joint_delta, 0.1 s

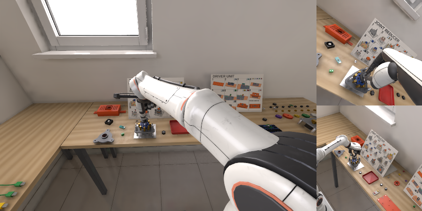R joints -26 -3 104 -36 54 23, 583 212 144, 1 1 -100, 100 0 1, 0, tips 21 51 176, 23 81 178, 9 62 91, -14 59 81, -31 59 73. Torso joints 280. Base. Camera 30 153 586, 83 -4 -56, -5 -100 0

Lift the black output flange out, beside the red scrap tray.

R501499477501528479500t501516495i502486495m500502498r500501499l501500500 B500500500
